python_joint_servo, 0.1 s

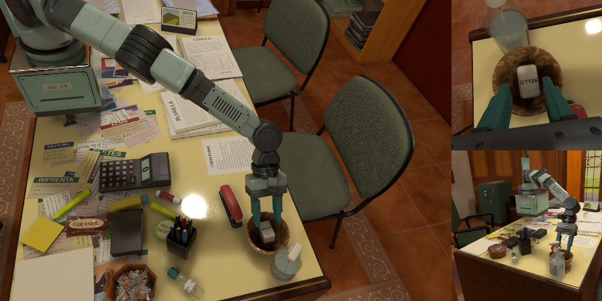R joints 51 85 31 40 101 -50 86, 500 -599 76, 0 -60 -80, -100 -1 0, 46. Camera 239 -916 821, 22 58 -78, 97 -24 10
arm.servo_j([0.886, 1.476, 0.539, 0.700, 1.770, -0.879, 1.500])
arm.gripper.move(0.046)

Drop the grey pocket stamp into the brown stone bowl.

arm.servo_j([0.903, 1.361, 0.541, 0.839, 1.771, -0.903, 1.548])
arm.gripper.move(0.085)
